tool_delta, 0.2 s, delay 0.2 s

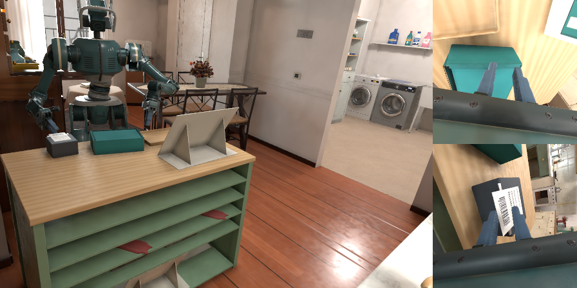R -768 576 1476, 76 41 -51, 27 -91 -32, 24. L -327 529 1599, -9 92 -37, 41 -31 -86, 28. Base. Camera 663, 4 36 93, 99 -10 0

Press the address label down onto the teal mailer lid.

R499500503500500500476 B500500500
